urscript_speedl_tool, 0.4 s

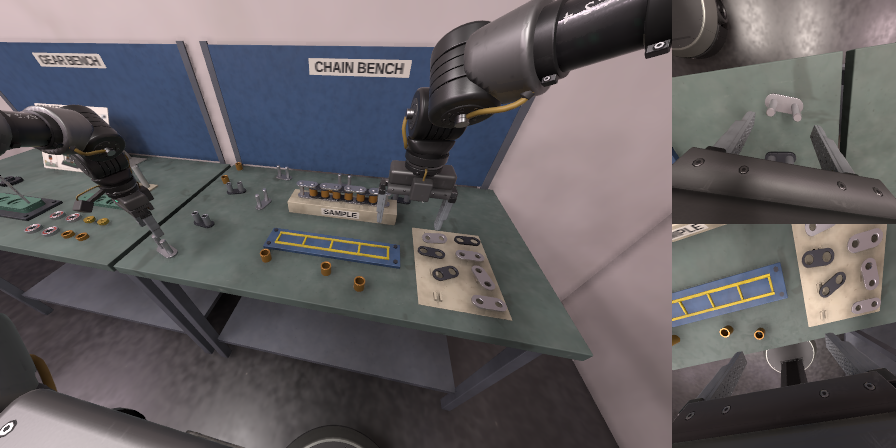R 155 307 367, 0 100 0, 98 0 -20, 110. L -534 430 480, 0 100 0, -84 0 54, 78. Base. Camera 533, 0 66 75, 100 0 0

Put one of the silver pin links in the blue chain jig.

speedl(in_tool([0.000, 0.000, 0.000, 0.00, 0.00, 0.00]), a=5) # right
rq_move(0) # right
speedl(in_tool([-0.002, -0.001, 0.091, 0.00, 0.00, -0.03]), a=5) # left
rq_move(74) # left
set_base([0.000, 0.000, 0.000])
